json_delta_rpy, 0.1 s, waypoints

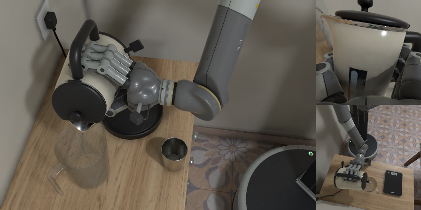R 632 -486 226, 70 -72 3, -17 -13 98, 127, tips 0 -87 173, 30 63 178, 0 63 178, -30 64 179. Camera 817 41 886, -34 -46 -82, -80 60 0

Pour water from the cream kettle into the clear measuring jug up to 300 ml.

{"arm": {"position": {"x": 0.0, "y": 1.8, "z": 5.5}, "rotation": {"roll": -1.5, "pitch": 1.8, "yaw": 0.0}, "grip": 0.74, "thumb": {"thumb_x": 0.0, "thumb_y": 33.5, "thumb_z": 5.7}, "index": {"index_x": 0.0, "index_y": -19.2, "index_z": -0.1}, "middle": {"middle_x": 0.0, "middle_y": -17.3, "middle_z": -0.5}, "ring": {"ring_x": 0.0, "ring_y": -12.4, "ring_z": 0.0}}}
